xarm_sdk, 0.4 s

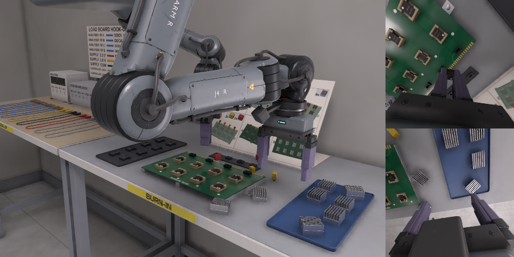R 247 -304 123, 0 0 -100, 0 -100 0, 94. L 390 40 78, 0 0 -100, 88 47 0, 16. Base. Camera -408 -631 403, 71 65 -26, 68 -74 1
right.set_servo_cartesian([247.1, -304.5, 123.1, 180.0, 0.0, 0.0])
right.set_gripper_position(850)
left.set_servo_cartesian([390.0, 40.3, 77.6, 179.7, 0.0, 118.1])
left.set_gripper_position(148)
base.move(0.0, 0.0, 0.0)

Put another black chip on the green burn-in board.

right.set_servo_cartesian([247.0, -304.5, 123.1, 180.0, 0.0, 0.0])
left.set_servo_cartesian([368.9, 12.2, 77.8, 180.2, 0.0, 135.4])
left.set_gripper_position(113)
